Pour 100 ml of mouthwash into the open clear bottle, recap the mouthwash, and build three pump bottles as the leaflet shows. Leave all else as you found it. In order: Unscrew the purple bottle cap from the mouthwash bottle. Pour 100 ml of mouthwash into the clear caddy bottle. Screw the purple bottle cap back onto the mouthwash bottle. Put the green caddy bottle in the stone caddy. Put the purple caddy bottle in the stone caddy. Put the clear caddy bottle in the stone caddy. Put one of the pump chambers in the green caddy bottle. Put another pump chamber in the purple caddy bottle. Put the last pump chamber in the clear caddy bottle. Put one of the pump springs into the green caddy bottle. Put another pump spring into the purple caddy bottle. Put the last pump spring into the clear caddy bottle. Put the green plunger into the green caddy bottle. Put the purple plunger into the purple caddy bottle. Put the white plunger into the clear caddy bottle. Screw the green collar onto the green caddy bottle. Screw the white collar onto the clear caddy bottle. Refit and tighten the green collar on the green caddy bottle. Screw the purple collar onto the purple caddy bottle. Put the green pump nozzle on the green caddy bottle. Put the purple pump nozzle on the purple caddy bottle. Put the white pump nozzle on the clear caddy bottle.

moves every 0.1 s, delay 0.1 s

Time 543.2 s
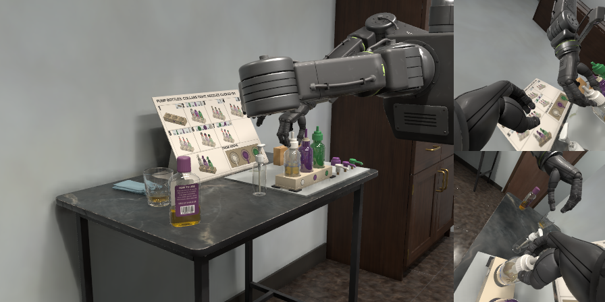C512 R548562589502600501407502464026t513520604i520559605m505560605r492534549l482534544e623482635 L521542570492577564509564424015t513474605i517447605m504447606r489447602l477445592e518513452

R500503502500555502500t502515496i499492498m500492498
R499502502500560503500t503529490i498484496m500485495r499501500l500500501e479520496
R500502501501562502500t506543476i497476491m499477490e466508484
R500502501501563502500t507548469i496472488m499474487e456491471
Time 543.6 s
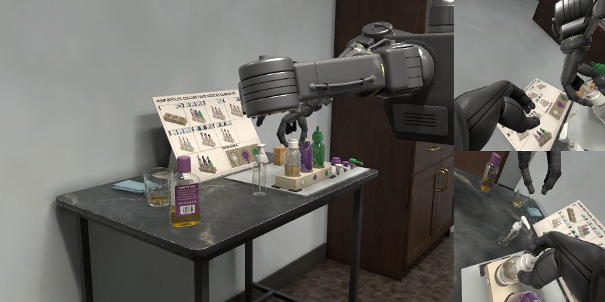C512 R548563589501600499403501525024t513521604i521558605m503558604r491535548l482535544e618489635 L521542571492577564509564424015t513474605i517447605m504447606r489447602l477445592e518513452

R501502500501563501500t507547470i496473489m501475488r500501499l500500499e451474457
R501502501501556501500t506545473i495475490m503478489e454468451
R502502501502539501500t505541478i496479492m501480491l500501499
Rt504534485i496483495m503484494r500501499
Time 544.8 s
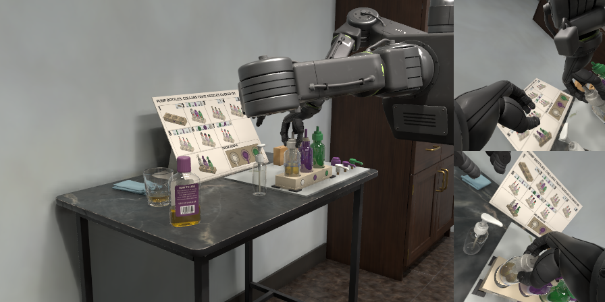C512 R548563589500600500441500581027t512520604i520558605m505559605r492536547l482535543e603479620 L521542571492577564509564424015t513474605i517447605m504447606r489447602l477445592e518513452

R501500501t502518496i499491498m500492498
R501496501t500503500i500499500m500499500l500500499e500493496
R501494501500498500500t500498500i500501500m500501500l500500499e502489496
R501494501500493500500t500498500i499502500m500502500e505490499
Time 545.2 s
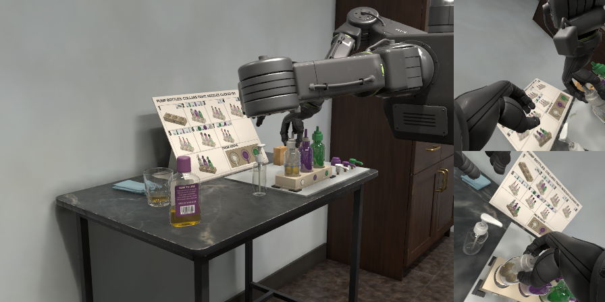C512 R547562590500600500440500580028t512518605i521559606m505559606r492536547l482535543e603478619 L520542571492577564509564424015t513474605i517447605m504447606r489447602l477445592e518513452

R502496500500482500500t500498500i499503500m500502500e512493507
R502497500500466500500t500498500i500503500m500503500e523501521
R502499500500451500500t500494500i500507500m500507500r500500501l501499502
R502499500500442500500r500500503l501499504
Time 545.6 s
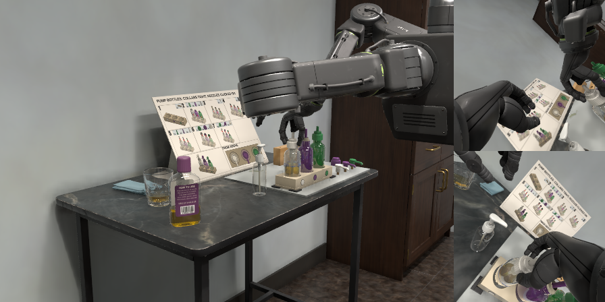C512 R547561589501600500419500559036t512515605i520563606m505563606r492536548l482535543e609477624 L521542570492577564509564424015t513474605i517447605m504447606r489447602l477445592e518513452

R502500500500437500500r500499503e537499525
R502499499499436500500i500501500r500497504l500499505e532496518
R502499499499439500500r500498503e525498513
R502499499499447501500r500499503l500499503e514493504
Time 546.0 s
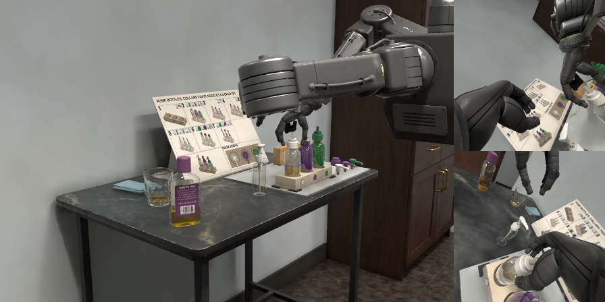C512 R548562589502600501400503494044t512511605i520567605m505568606r492533552l482533548e619476631 L521542571492577564509564424015t513474605i517447605m504447606r489447602l477445592e518513451

R500498501499456502500e505492498
R499498501499462502500r500500502e506511509
R497497500499460502500e513551527
R499498500499453501500e513580533
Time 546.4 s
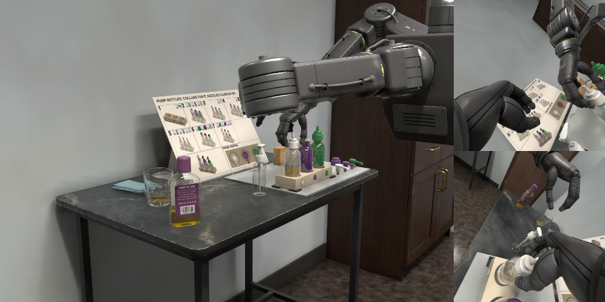C512 R547561589501600502414502449044t512511605i520567605m505568606r492533555l482533550e622479633 L520542570492577564509564424015t513474605i517447605m504447606r489447602l477445592e518512451

R503500501499444500500
R504500502498439500500
R504499500497447501500e483543498
R502498498497465501500
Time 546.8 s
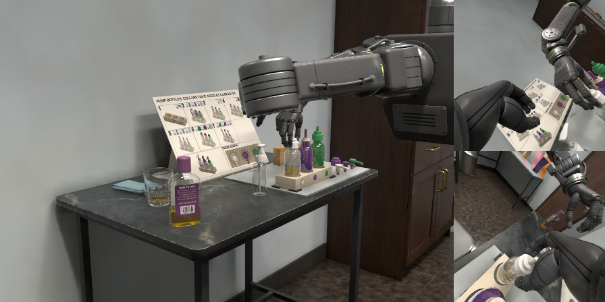C512 R548562590501600501459501409044t512511605i520567605m505568606r492533555l482533550e621502639 L521542571492577564509564424015t513474605i517447605m504447606r489447602l477445592e518513451

hold
hold
hold
R502500500501499500500
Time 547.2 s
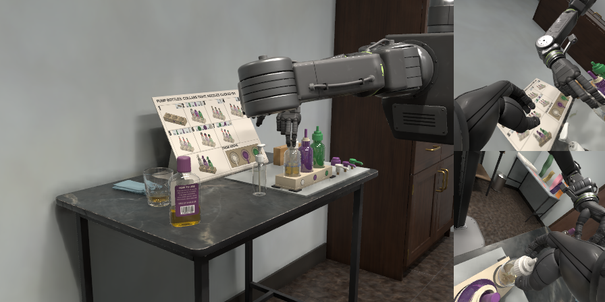C512 R548561589500600499473499404044t512511605i520567605m505568606r492533555l482533550e619504638 L521542571492577564509564424015t513474605i517447605m504447606r489447602l477445592e518513451

hold
R501500500
R501500500500500500500
hold
